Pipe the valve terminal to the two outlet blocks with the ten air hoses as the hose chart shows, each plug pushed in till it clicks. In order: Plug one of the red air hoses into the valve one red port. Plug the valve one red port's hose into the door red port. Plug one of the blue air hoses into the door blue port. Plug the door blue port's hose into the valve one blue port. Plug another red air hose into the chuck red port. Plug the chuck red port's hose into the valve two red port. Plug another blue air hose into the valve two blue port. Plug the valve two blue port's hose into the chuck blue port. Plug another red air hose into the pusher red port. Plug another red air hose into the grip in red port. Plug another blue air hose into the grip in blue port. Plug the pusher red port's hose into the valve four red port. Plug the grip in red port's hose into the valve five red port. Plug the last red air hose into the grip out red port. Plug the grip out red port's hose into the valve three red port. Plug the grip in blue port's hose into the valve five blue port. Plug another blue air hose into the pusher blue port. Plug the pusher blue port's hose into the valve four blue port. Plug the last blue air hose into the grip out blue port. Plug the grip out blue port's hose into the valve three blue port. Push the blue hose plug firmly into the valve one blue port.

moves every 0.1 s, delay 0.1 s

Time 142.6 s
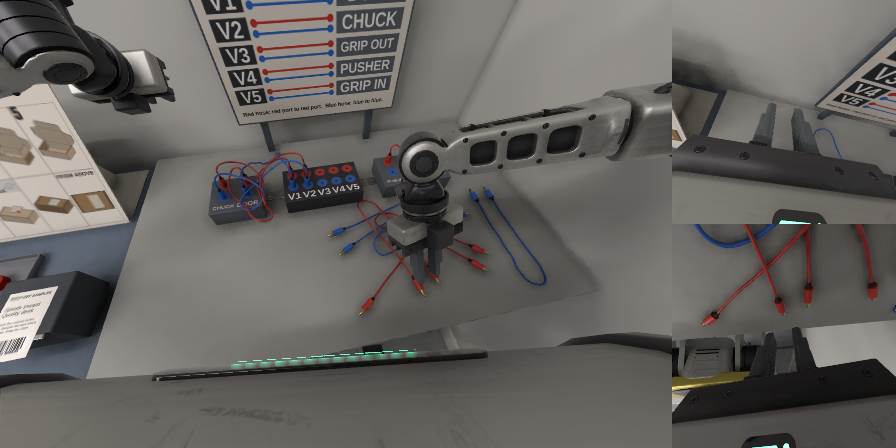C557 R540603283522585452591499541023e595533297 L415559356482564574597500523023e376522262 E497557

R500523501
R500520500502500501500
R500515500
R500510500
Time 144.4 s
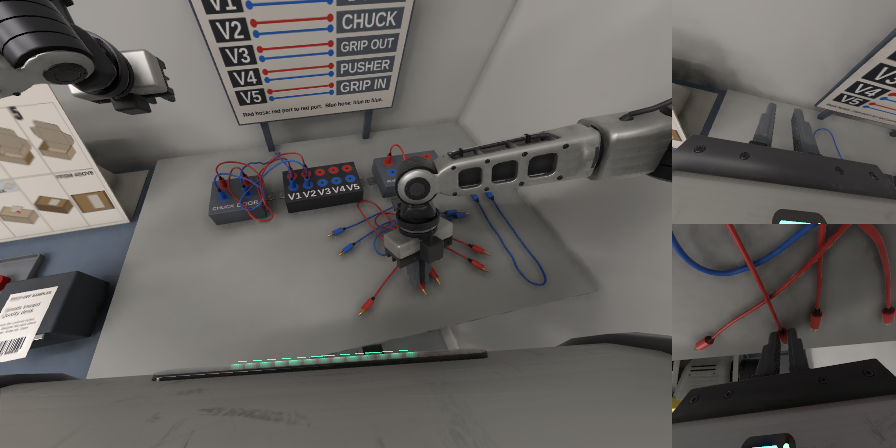C557 R540608283521587456591500542012e596534297 L415559356482564574597500523023e376522262 E497557

R502461514505503502500e512476493
R503466529508503503500e510480492
R504474542510504504500e510484492
R505483551514504505500e509488492
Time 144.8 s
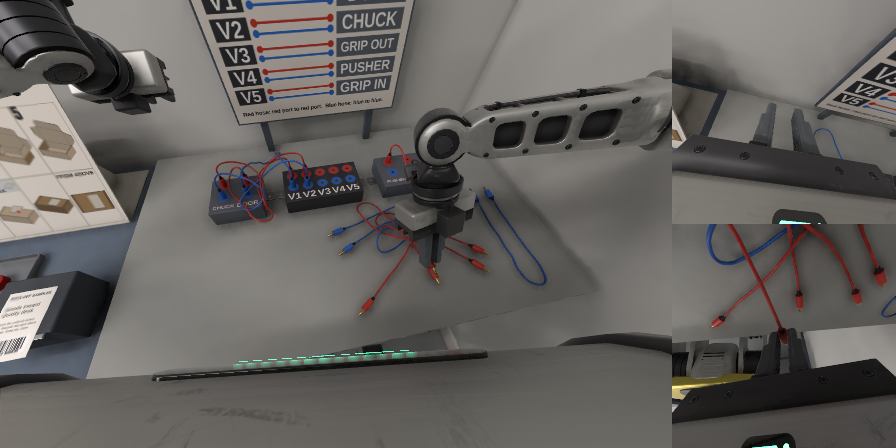C557 R541593292515592463593500538012e601525293 L415559356482564574597500523023e376522262 E497557

R506490556518504507500e511491490
R506491558522504508500e511494489
R505490557525504508500
R505490554527504508500
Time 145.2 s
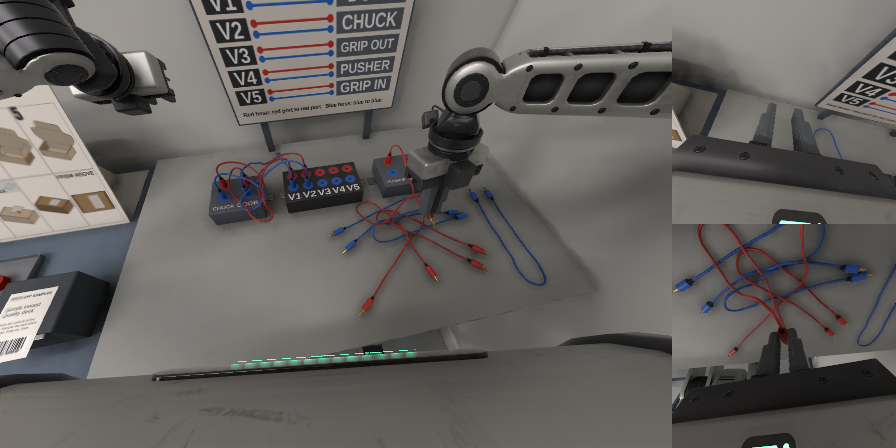C557 R544589317503599490595500532012e606522288 L415559356483564574597500523023e376522262 E497557

R504490551528504508500
R503491548528504508500
R503491546528503508500
R504492545528503508500
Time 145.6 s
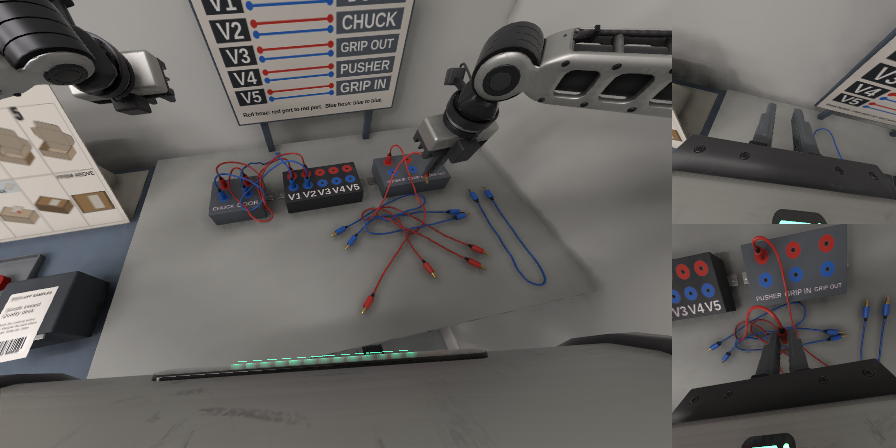C557 R546584342491593536597499525012e611524283 L415559356483564574597500523023e376522262 E497557

R504496545528503507500e507510492
R503502545529503507500e504512496
R501512539527502506500e501521499 Le500502501
R499523530525502506500e498531500
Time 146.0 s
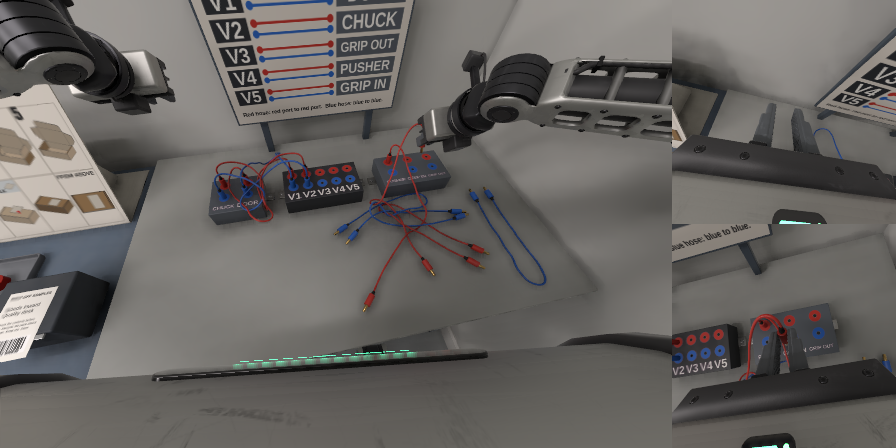C557 R547583359486573567598499521012e613530281 L415559356482564574597500523023e376522262 E497557

R498529519518501505500e496530501
R496528508509500502500e495521503
R497521502
R498512499
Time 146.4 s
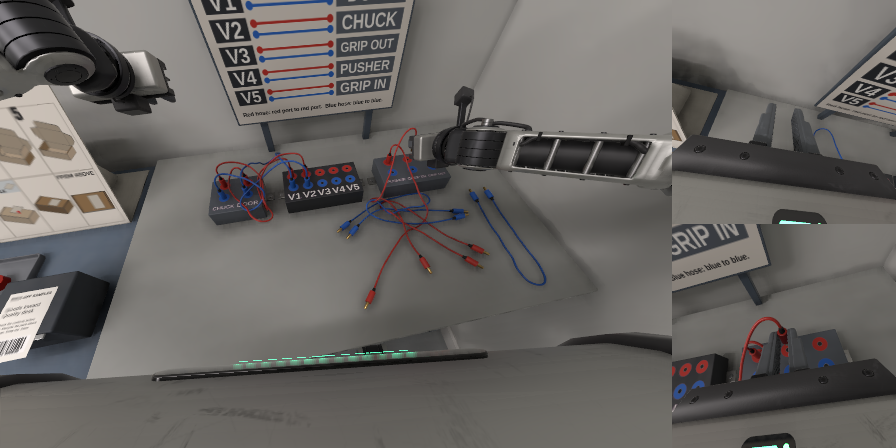C557 R547595366484556581598499520012e611539282 L415559356482564574597500523023e376523262 E497557

hold
R499501500
hold
R500501500
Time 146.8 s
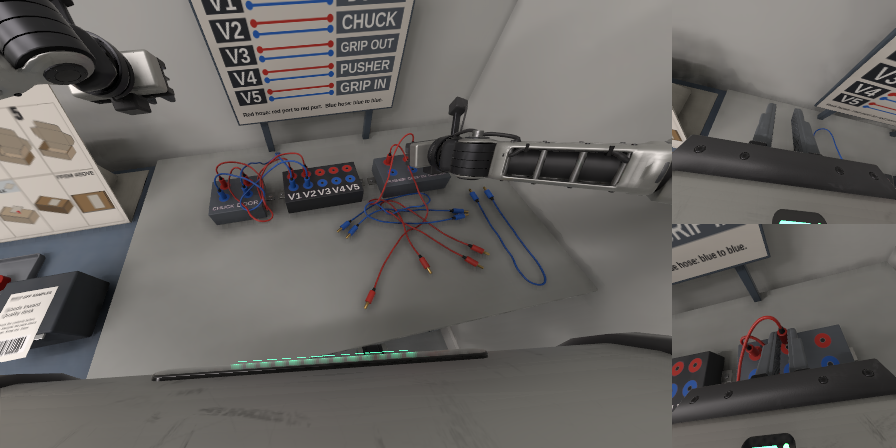C557 R546596366484556581598499520012e610540282 L415559356482564574597500523023e376523262 E497557

hold
hold
hold
R500501499
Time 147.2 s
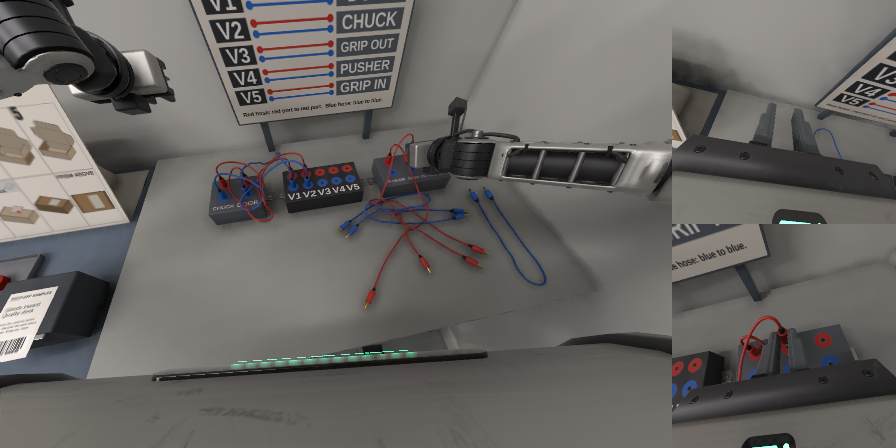C557 R546596366484556581598499520012e610540282 L415559356482564574597500523023e376523262 E497557

R500503498
R500504498
R500505499
R500505499
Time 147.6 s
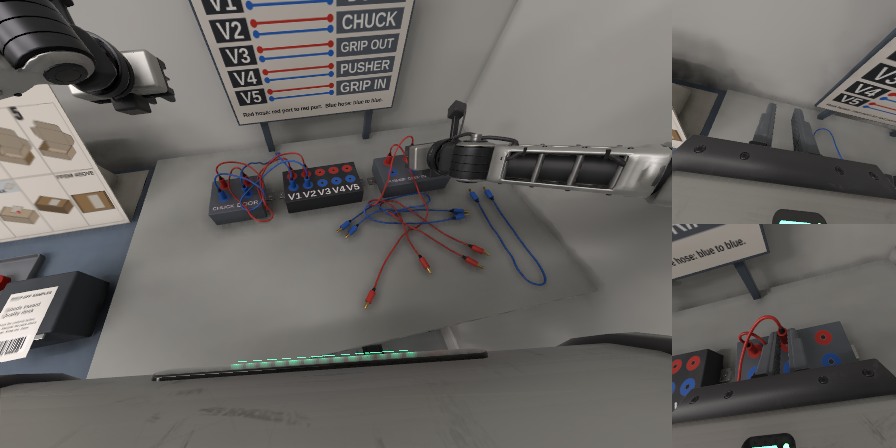C557 R546598366484556581598500520012e610541282 L415559356482564574597500523023e376523262 E497557

R500506500
R500506500
R500507500
R500509500
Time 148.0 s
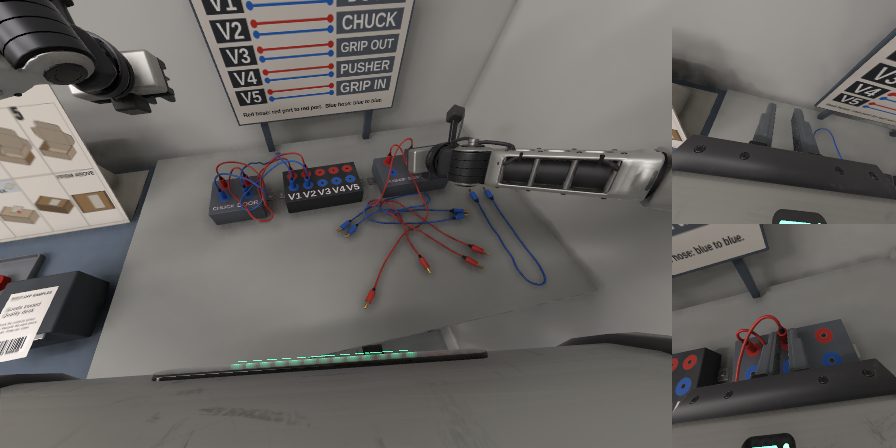C557 R546599366484555582598499520012e610542282 L415559356483564575597500523023e376523262 E497557

R500512500
R500514499
R500516498
R500501499498500500500
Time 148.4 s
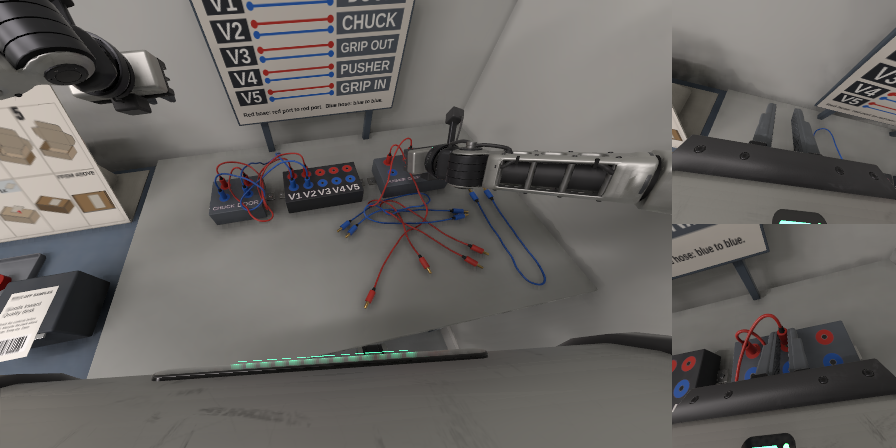C557 R546599367484553583598499520012e610543282 L415559356483564575597500523023e376523262 E497557

hold
hold
hold
hold
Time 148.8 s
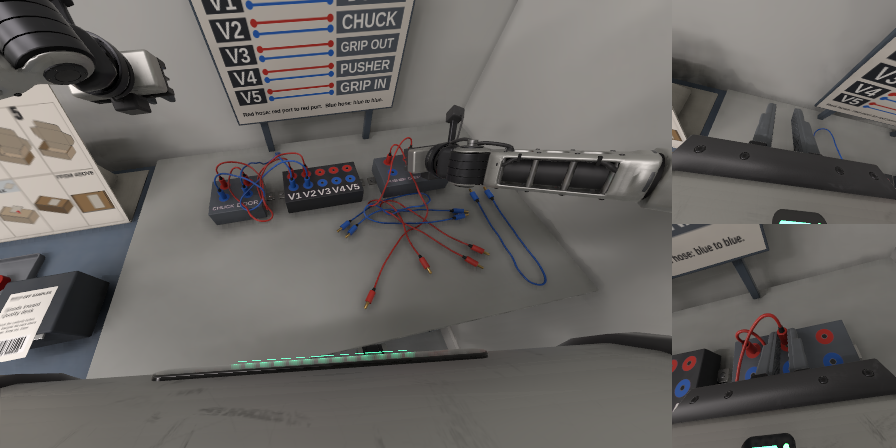C557 R546599366484555582598499520012e610542282 L415559356482564574597500523023e376523262 E497557

hold
R501500498499500500500
R501499498
R500499499499500500500
hold
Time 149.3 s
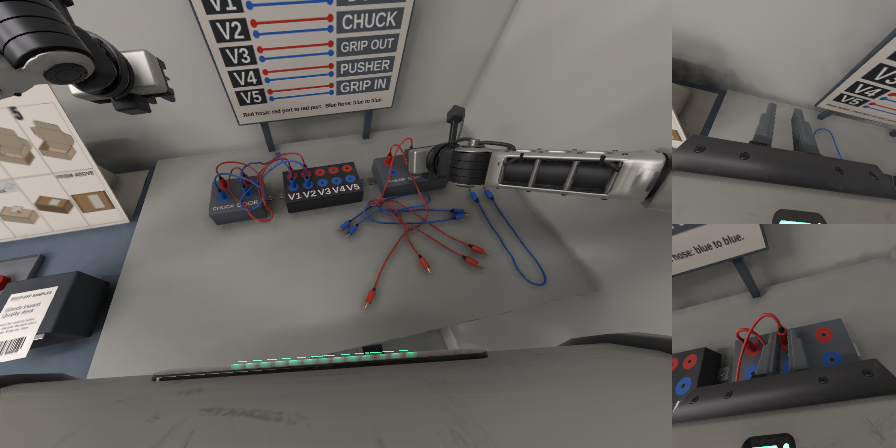C557 R546599365484556581598500520012e610542282 L415559356482564574597500523023e376523262 E497557

hold
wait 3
R500500501
R500500502
R500502502
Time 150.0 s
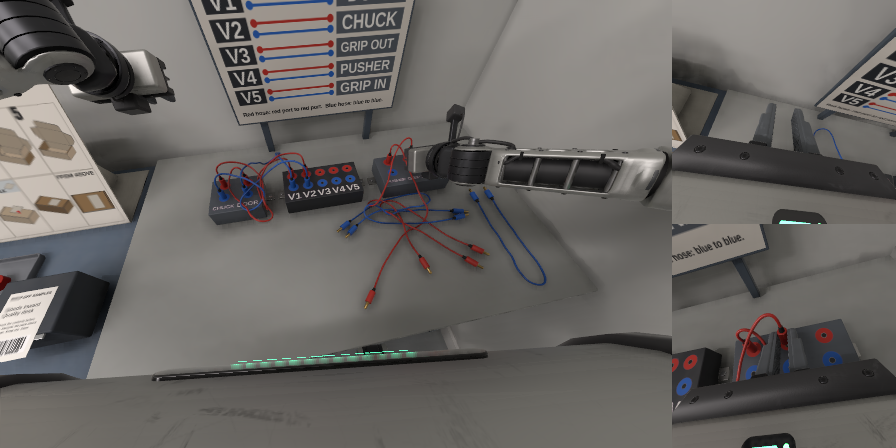C557 R546599366484556581598500520012e610542282 L415559356482564574597500523023e376523262 E497557

R500504501
R500506500
R500508500
R500511500
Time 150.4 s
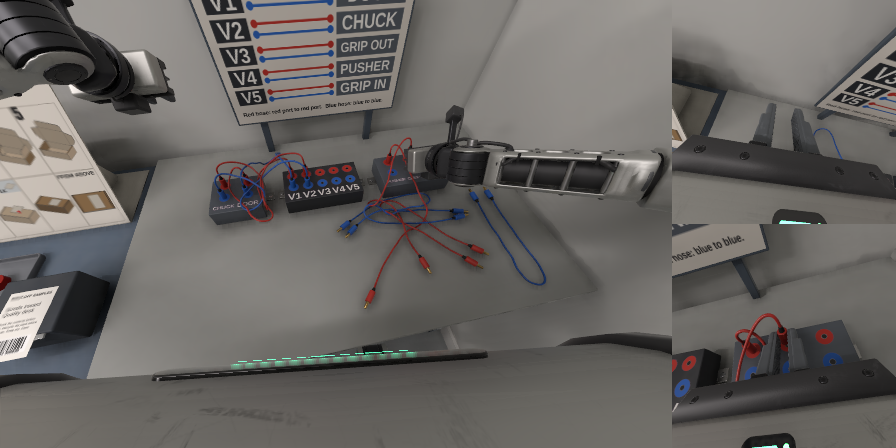C557 R546599366484554582598500520012e610543282 L415559356483564575597500523023e376523262 E497557

R500513499
R500515499
R500518498
R501520497
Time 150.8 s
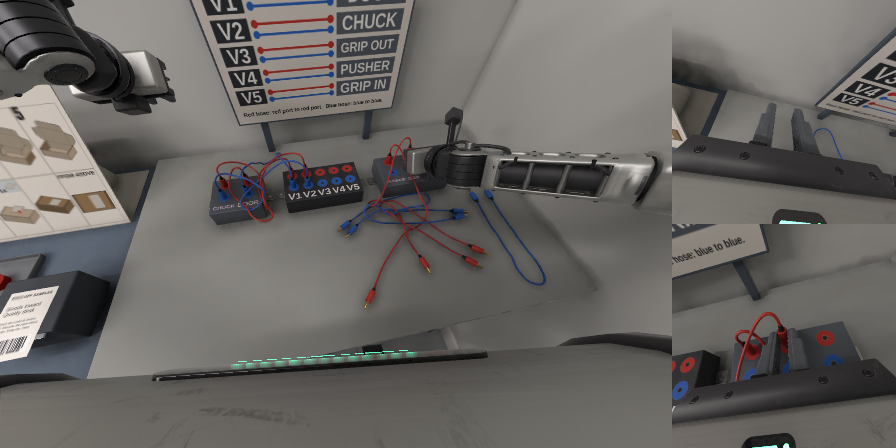C557 R546600368484552584598499520012e609544283 L415559356483564575597500523023e376523262 E497557

R500501501500500500500
hold
hold
hold
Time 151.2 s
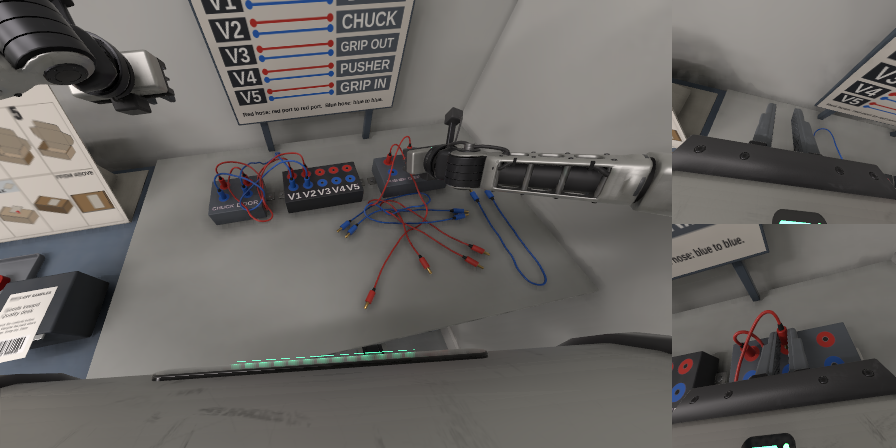C557 R546600367484552584598499520012e609544282 L415559356482564574597500523023e376523262 E497557

hold
hold
R500499500
R500498500
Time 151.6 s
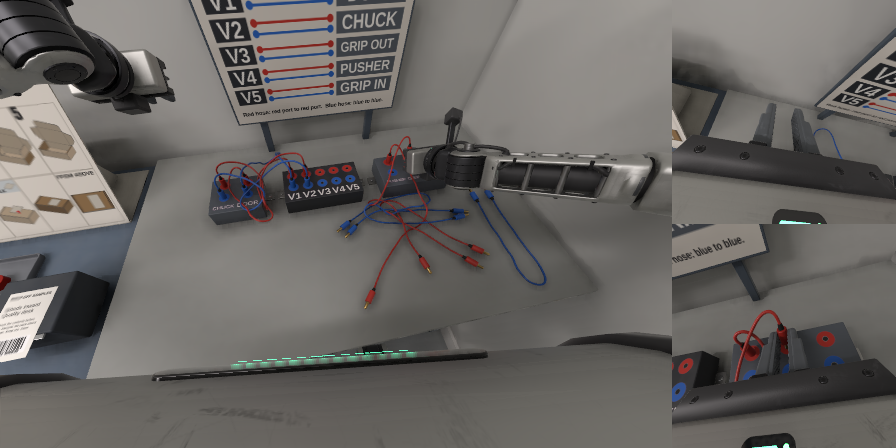C557 R546600367484552584598499520012e609544282 L415559356482564574597500523023e376523262 E497557

hold
hold
hold
R500496500
R501493500
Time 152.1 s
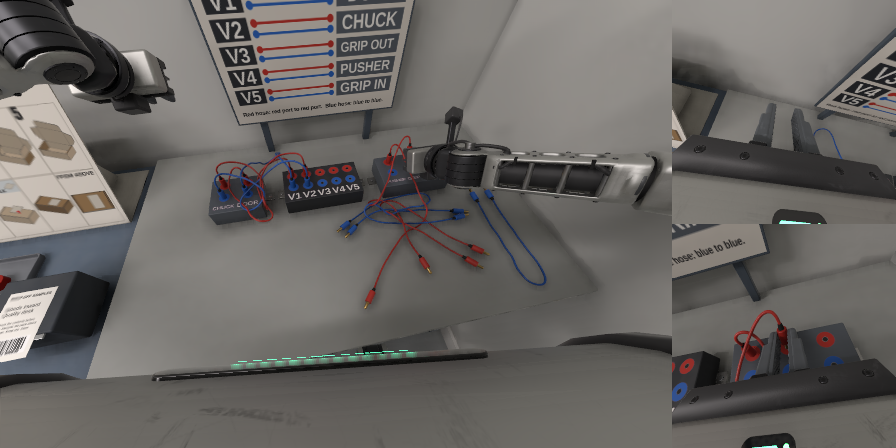C557 R546599367484552584598499520012e610543282 L415559356482564574597500523023e376523262 E497557

R500492500
R500493500
R500496500
hold
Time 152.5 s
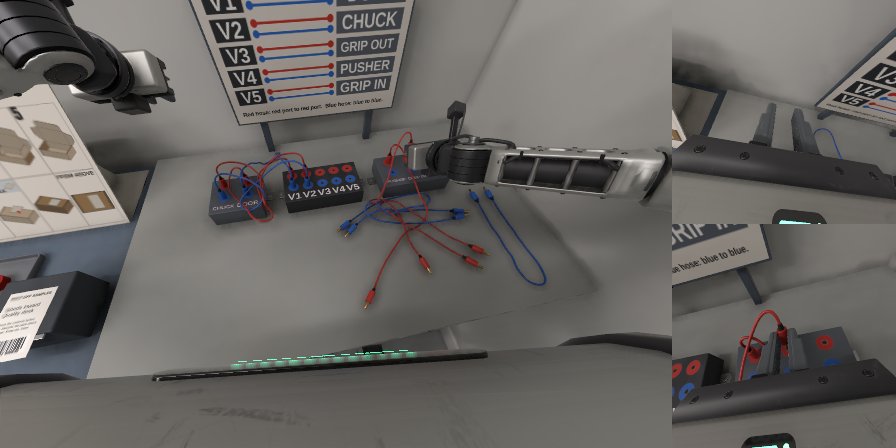C557 R546596367484552584598499520012e610542282 L415559356482564574597500523023e376523262 E497557

hold
hold
hold
R501501500506500501500
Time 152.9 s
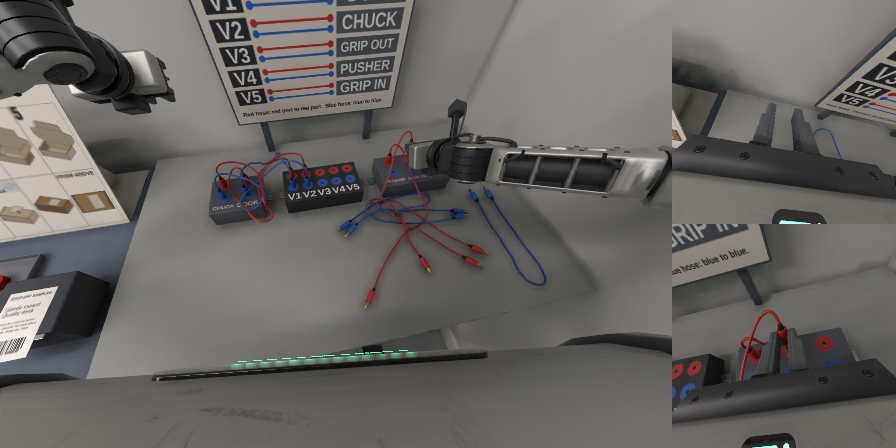C557 R546596367484552584598499520012e610542282 L415559356482564574597500523023e376523262 E497557

R501501500512500503500
R500501499514500503500
R500500499514500503500
R500500499514500503500
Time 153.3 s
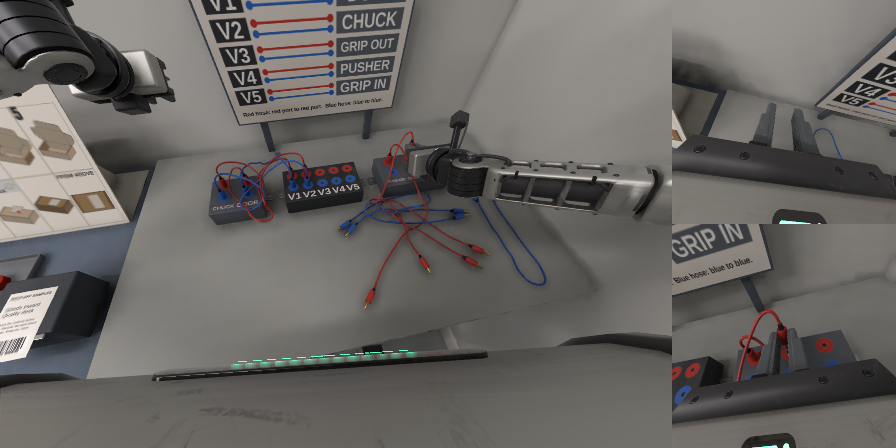C557 R546596367482535592598499520012e611549278 L415559356483564574597500523023e376523262 E497557

R501501498514500503500
R500500498509500502500
hold
hold
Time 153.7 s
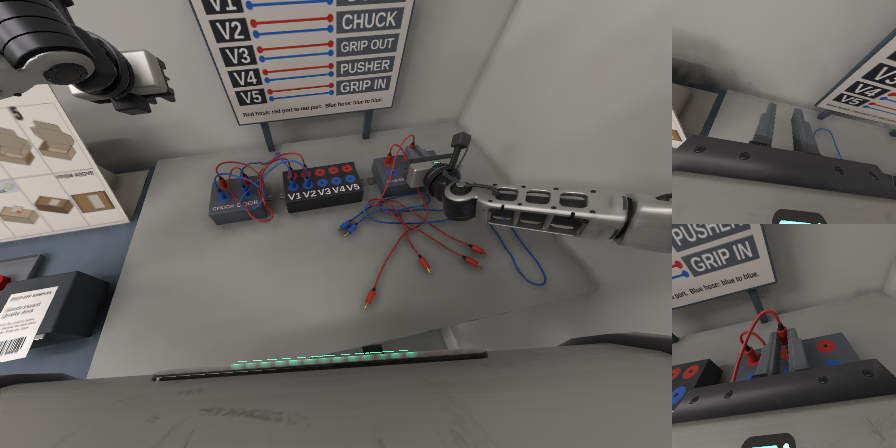C557 R546596366481522596598500520012e610554276 L415559356482564574597500523023e376523262 E497557

hold
hold
R500501500
R500503500
R500505499499500500500
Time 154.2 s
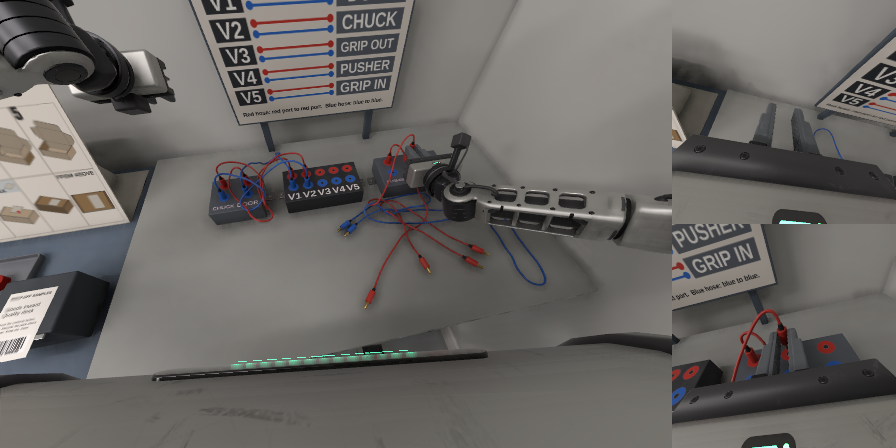C557 R546597366481522596598500520012e610554276 L415559356482564574597500523023e376523262 E497557

R500506499
R500507499
R500506500
R500506500
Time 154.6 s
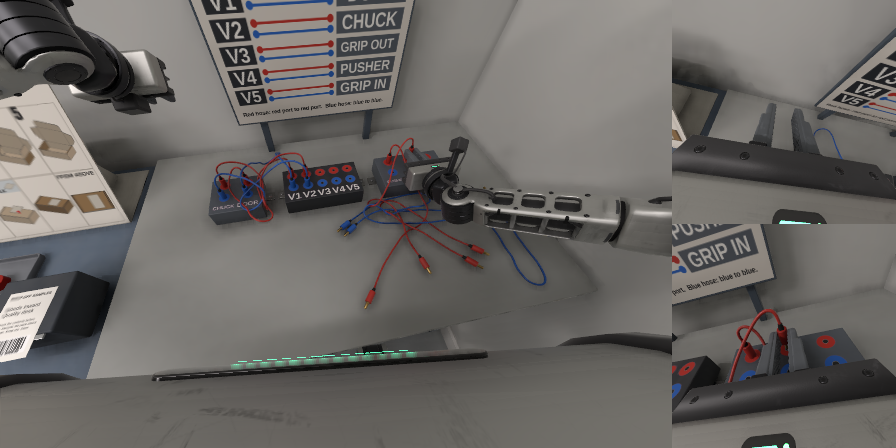C557 R546600366481523596598500520012e610555276 L415559356482564574597500523023e376523262 E497557

R499506500
R500505499
R500499499
hold
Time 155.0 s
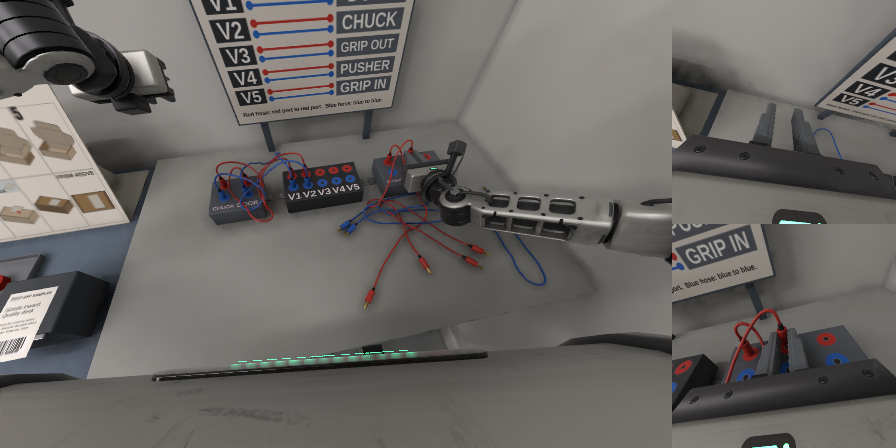C557 R546600366481523596598500519012e609556276 L415559356482564574597500523023e376523262 E497557

hold
hold
hold
hold
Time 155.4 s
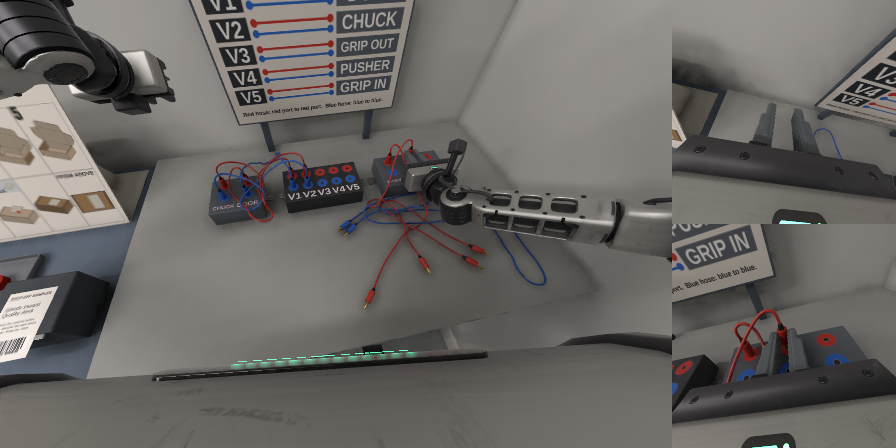C557 R546600366481523596598500519012e609556276 L415559356482564574597500523023e376523262 E497557

R500501499
R500503499
R500505498
R500507498
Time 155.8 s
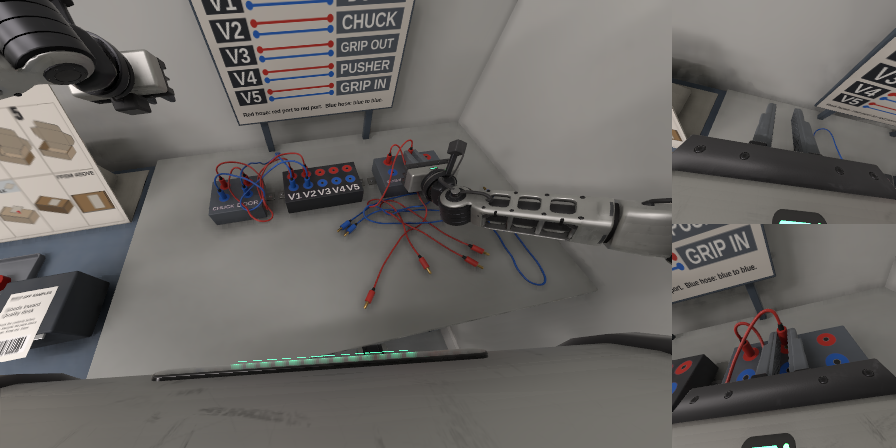C557 R546601366481522596598500519012e609556276 L415559356482564574597500523023e376523262 E497557

R500509498
R500509498
R500510498
R500512498
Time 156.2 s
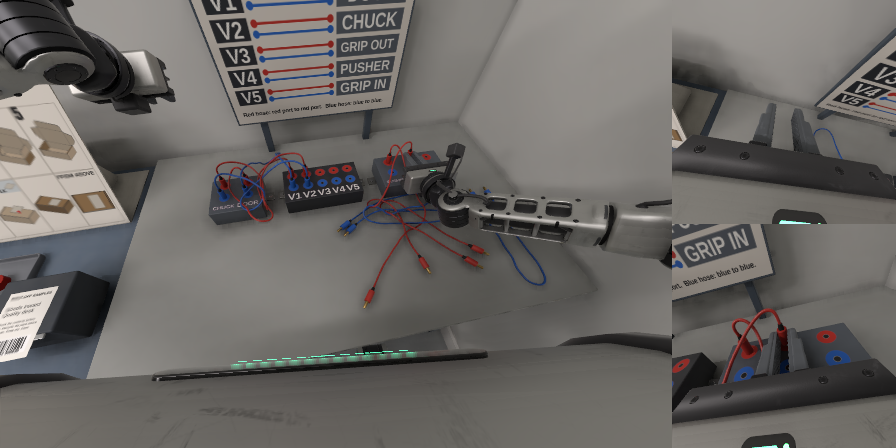C557 R546602366481521596598500519012e609557276 L415559356483564575597500523023e376523262 E497557

R500513498
R500515498
R500514498
R500501500499500500500
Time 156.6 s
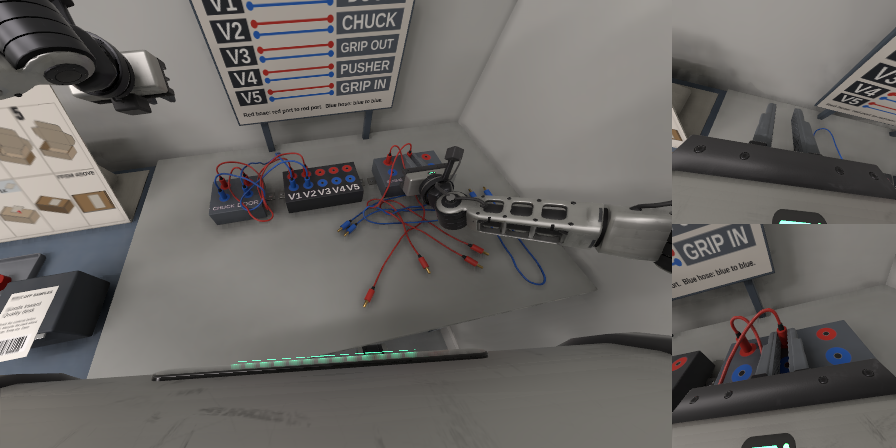C557 R546603367481520596598500519012e608558277 L415559356483564575597500523023e376523262 E497557

R500501500497500500500
hold
hold
hold
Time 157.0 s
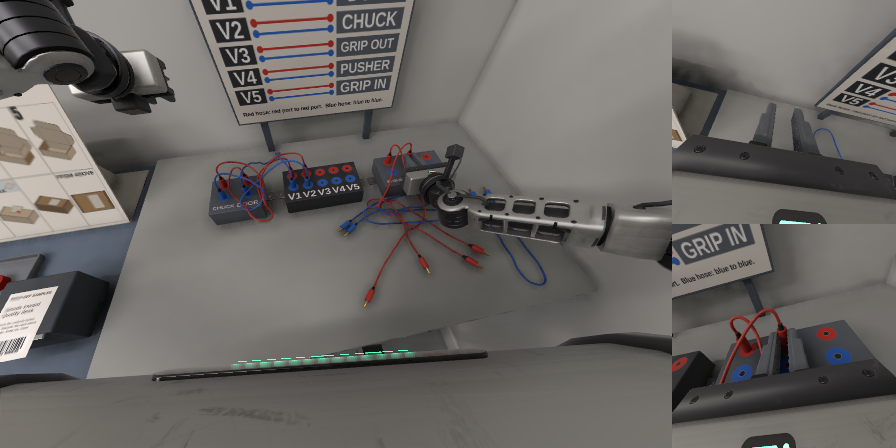C557 R546603366481522596598500519012e608558276 L415559356482564574597500523023e376523262 E497557

hold
R499500498499499499500
R499499498
hold
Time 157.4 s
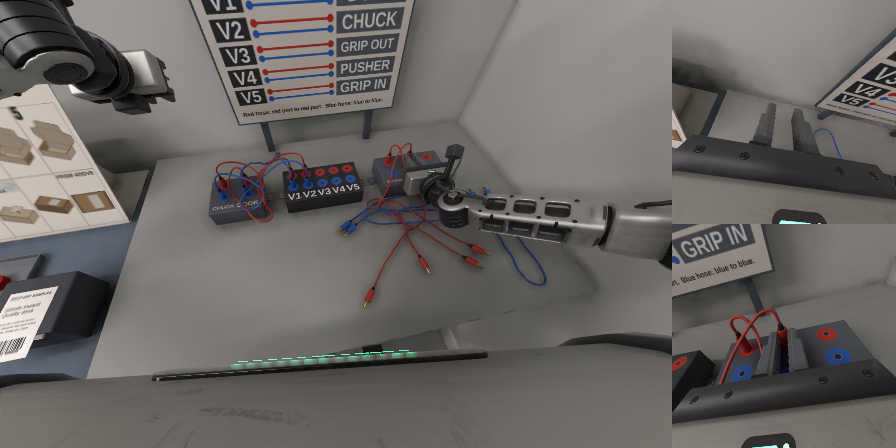C557 R546603366481523595598499520012e609557276 L415559356482564574597500523023e376523262 E497557

hold
R500499500500500500500
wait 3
R500500499500500500515
R500500499500500500511
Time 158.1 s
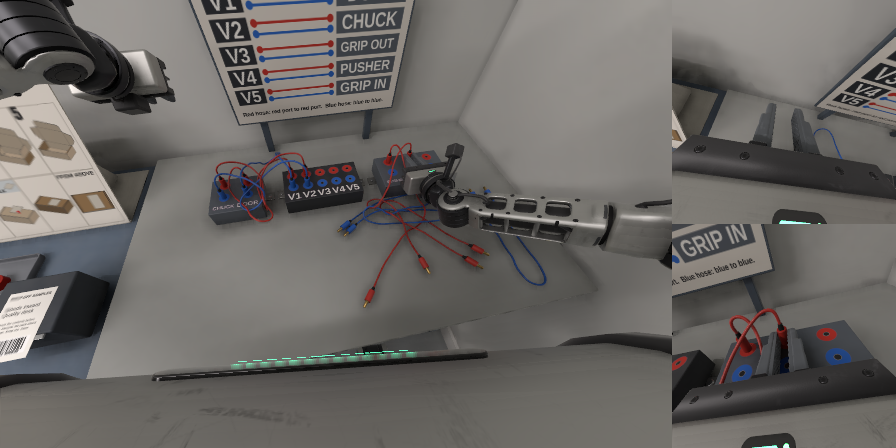C557 R546603366481523595598499520013e609557276 L415559356482564574597500523023e376523262 E497557

hold
R500500500
R501498495
R504493481
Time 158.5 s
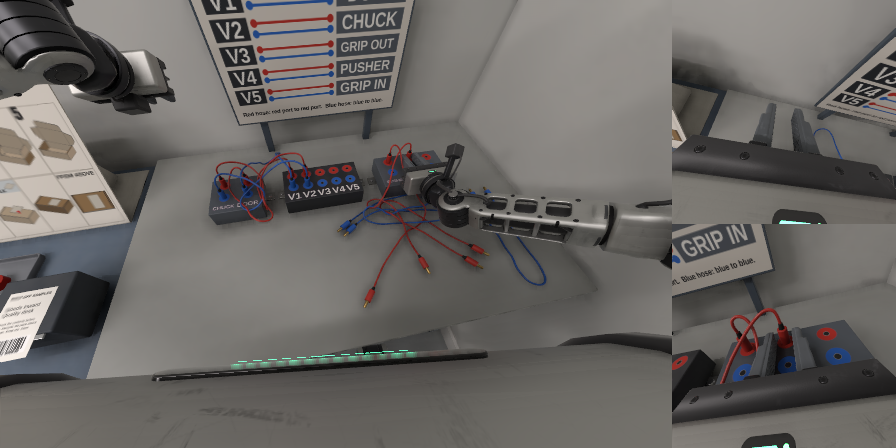C557 R546603366481523595598499520023e609557276 L415559356482564574597500523023e376523262 E497557

R507490469499502500500
R508490465496506500500
R509493470492512499500
R509497481487519499500
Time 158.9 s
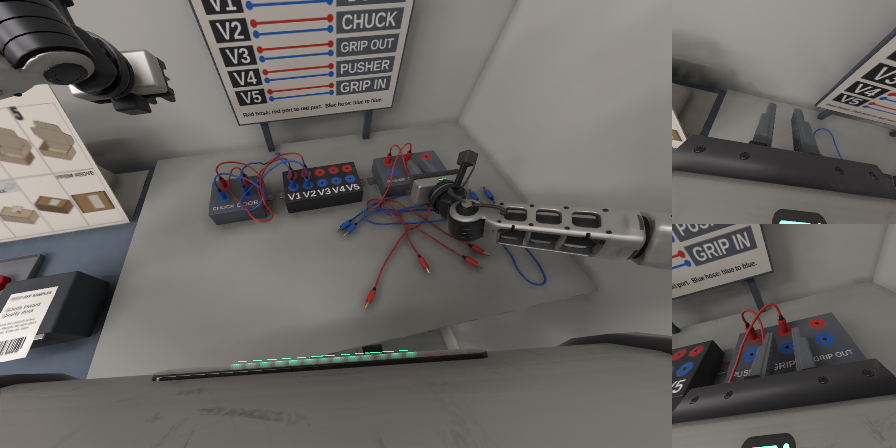C557 R549599353487527595599500513023e614553270 L415559356483564574597500523023e376523262 E497557

R508500489485523500500
R507502491484525501500
R507502490483526503500
R506502489484525505500e479505523
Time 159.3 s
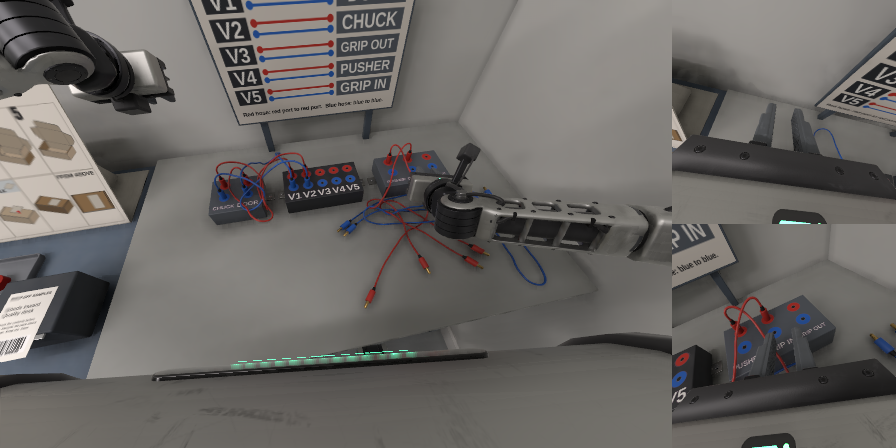C557 R553599347518548586598500479023e608556277 L415559356482564574597500523023e376523262 E497557

R505501489485525506500
R504501489486526507500
R504501489487526508500
R503501489488526509500
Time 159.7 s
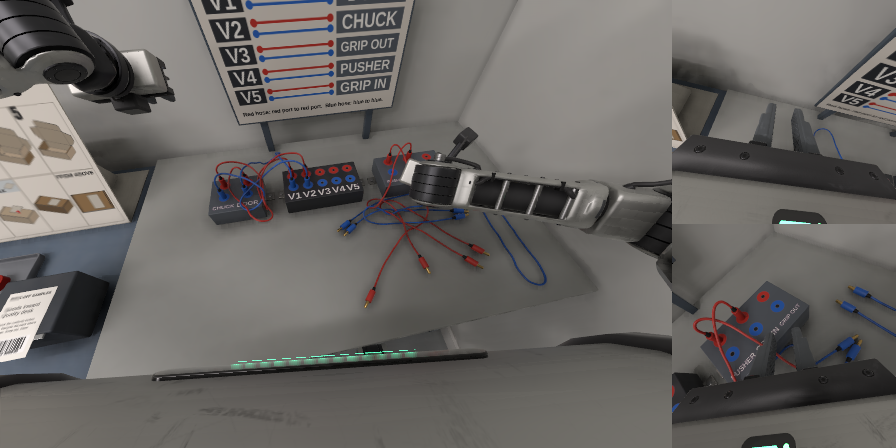C557 R555599342541568561583501444023e600559285 L415559356482564574597500523023e376523262 E497557

R502501490489526510500
R502500490490526511500
R502500489491526511500e492496508
R501500490493526512500e497488509
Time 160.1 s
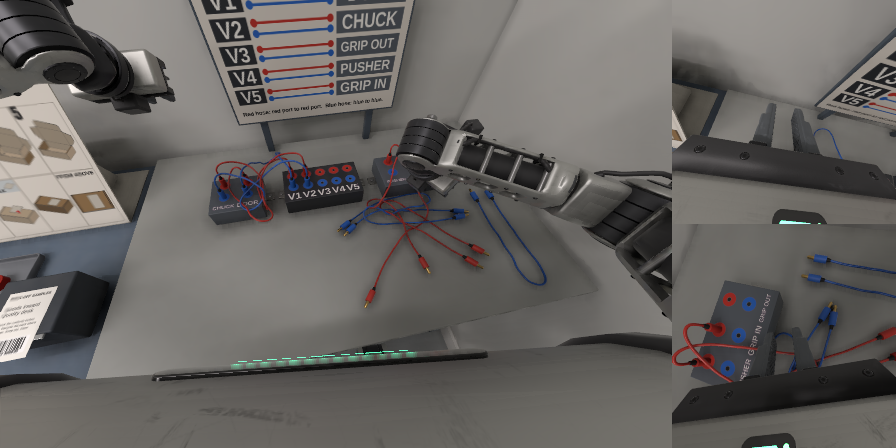C557 R556599337547583531554500416023e594560289 L415559356482564574597500523023e376523262 E497557

R500499491495526512500e502486507
R500500491496526513500e506484504
R500499491497527513500e509483501
R499499492499527513500e511482499
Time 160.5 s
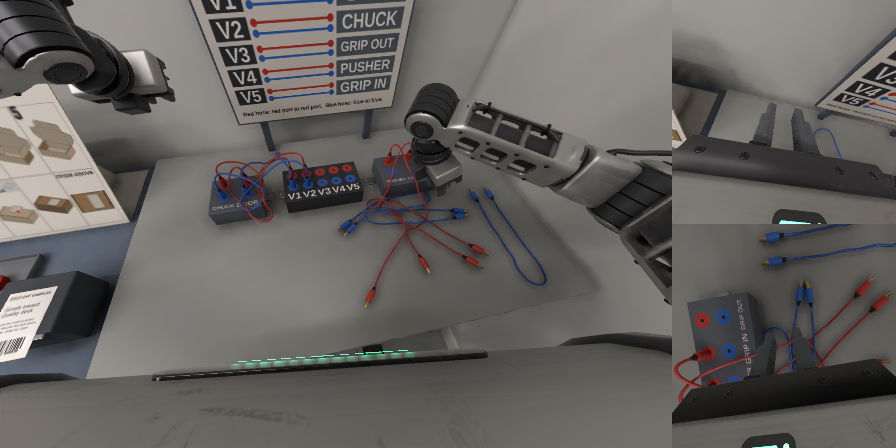C557 R557599333538592506517500401023e597553291 L415559356482564574597500523023e376523262 E497557

R499499493500527512500e513482497
R499499494501527512500e514488493
R499499494503527512500
R500499495504527511500
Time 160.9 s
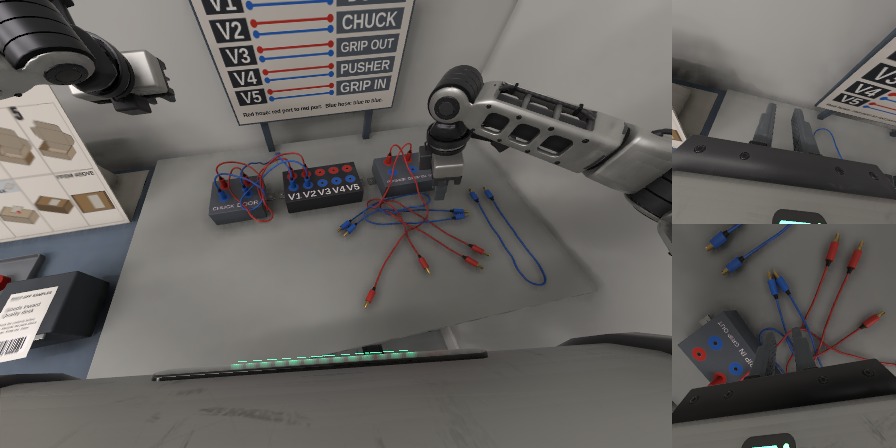C557 R556599330520598495475500403023e603549288 L415559356483564574597500523023e376523262 E497557

R500498496504527510500
R501498497505527510500
R502498497506527509500
R502497498507528508500
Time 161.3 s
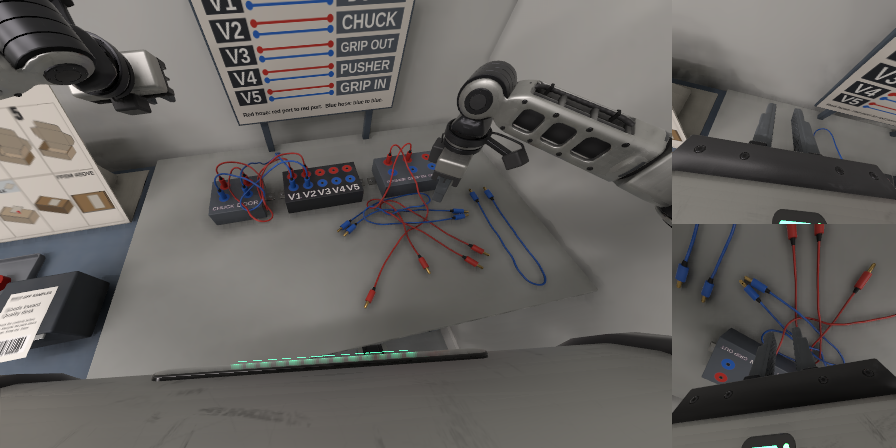C557 R556598328503600498438500422023e609549280 L415559356483564574597500523023e376523262 E497557

R503497500508528507500
R504498500508528505500
R505498500508528504500
R506497501508528504500
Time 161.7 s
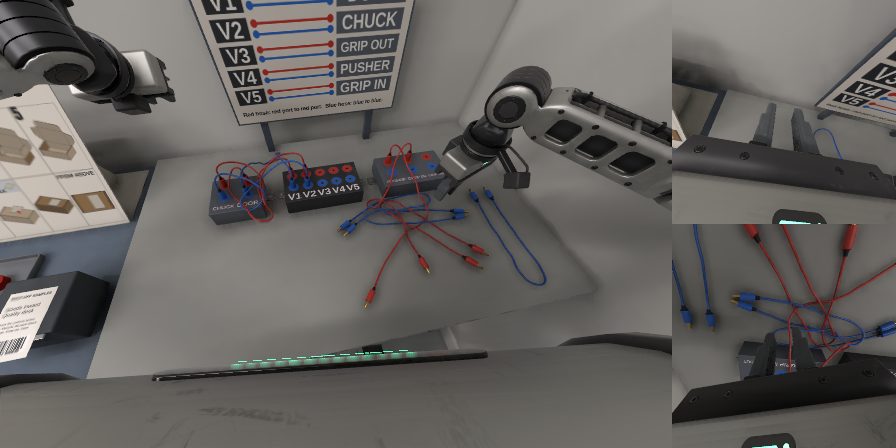C557 R558597328495599511411501455023e614549273 L415559356483564574597500523023e376523262 E497557

R507497501508528503500
R507498500508528501500
R507498500507528500500e504497495
R508497500507529500500
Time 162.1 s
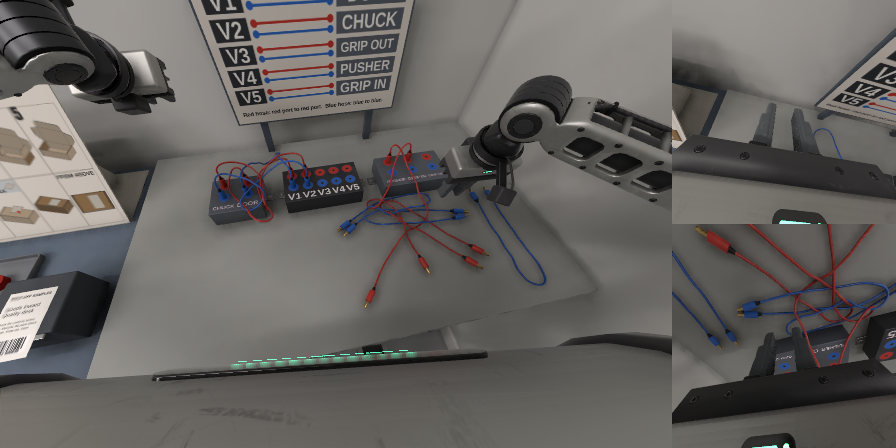C557 R560596328500597524400501496023e617548270 L415559356482564574597500523023e376523262 E497557

R508497500507529499500
R509498499506529498500
R509497499506529498500
R510496499506529498500
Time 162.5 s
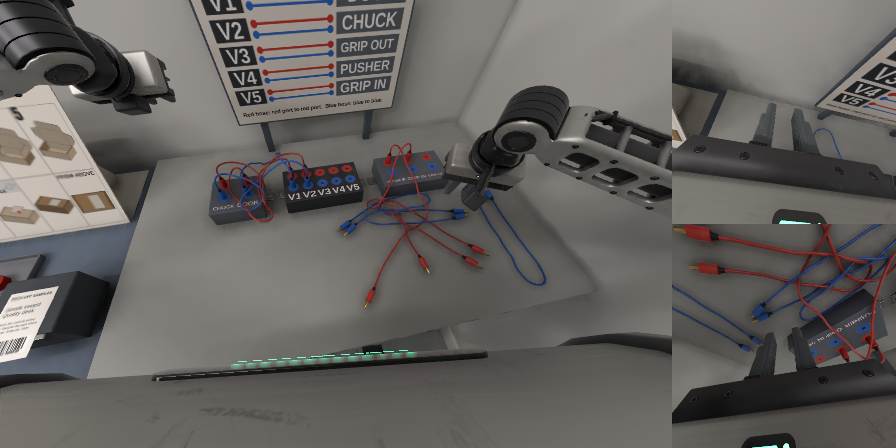C557 R564595328514594531408501539023e616549270 L415559356482564574597500523023e376523262 E497557

R510496498505529497500
R510498497503529497500
R509500496503529497500
R508504496502529496500e490502514
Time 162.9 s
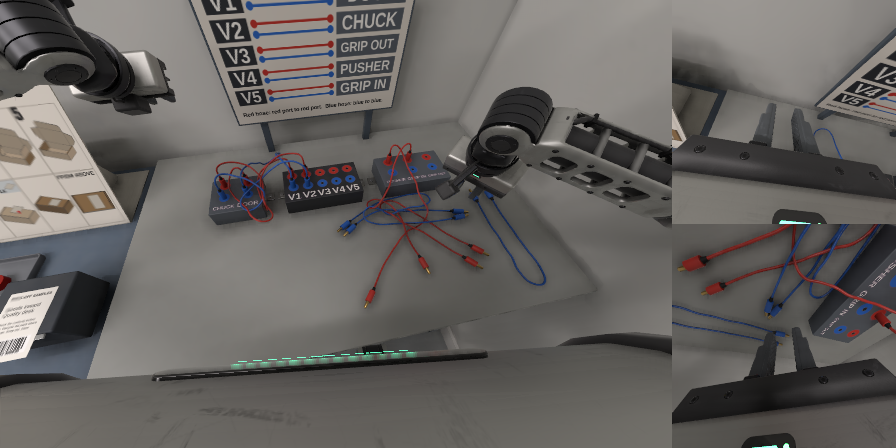C557 R569594327531591527434500575023e612553274 L415559356482564574597500523023e376523262 E497557

R506507496501529496500e491493517
R505508497501530497500e491489518
R503511496501526497500e492491515
R502514497501518498500e494495510
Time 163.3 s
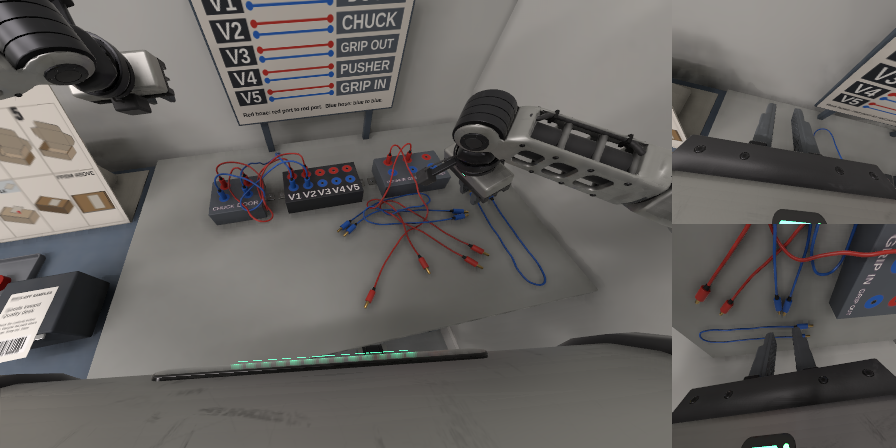C557 R571597325545588512473501596023e608550282 L415559356482564574597500523023e376523262 E497557

R501513499501510499500e497497505
R500507500
hold
hold
